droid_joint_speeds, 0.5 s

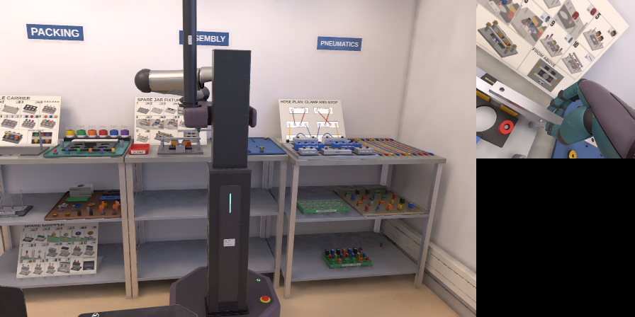R joints -75 93 -75 122 134 56 -61, 495 99 118, 1 0 -100, 100 0 1, 13, tips 14 31 124, 24 59 126, 7 60 125, -10 44 56, -22 42 51. Torso joints 838. Base. Camera -1489 186 472, 96 -15 -25, -15 -99 3

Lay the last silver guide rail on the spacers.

[-0.50, -0.13, 0.15, 0.04, -0.15, -0.39, 0.40, 0.99, 0.003, -0.001, 0.001, 0.000, 0.000, 0.000, 0.000, 0.000, 0.000, 0.000, 0.000, 0.000, 0.000, 0.000, 0.000, -0.002, 0.000, 0.000, 0.000]
